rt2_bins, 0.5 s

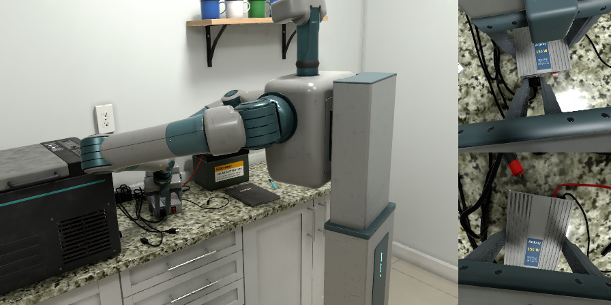R 676 -4 18, 1 0 -100, -57 -82 0, 108. L 624 62 30, 34 -24 -91, -57 -82 0, 24. Base. Camera -494 1108 694, 58 -77 -28, -80 -59 -4

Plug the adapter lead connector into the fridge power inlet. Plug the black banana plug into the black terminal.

0 128 128 132 128 128 129 8 128 128 130 128 127 128 168 128 128 128
